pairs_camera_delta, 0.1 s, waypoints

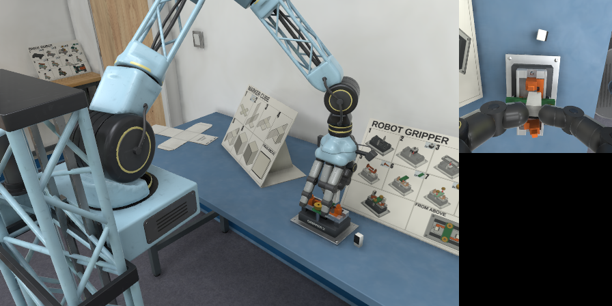R 301 106 1041, 7 90 43, -74 34 -58, 10, tips 0 -20 159, 30 95 176, 0 13 161, -30 108 170. Base. Camera 717, -6 -89 -44

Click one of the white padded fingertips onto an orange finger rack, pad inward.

position x=+7 y=+5 z=+0 rotation rx=+0.0 ry=-0.2 rz=-0.4 grip=-10 thumb thumb_x=+0 thumb_y=+12 thumb_z=-7 index index_x=+0 index_y=+0 index_z=+0 middle middle_x=+0 middle_y=-16 middle_z=-9 ring ring_x=+0 ring_y=+1 ring_z=-1 | base forward=+0 left=+0 turn_left=+0.0
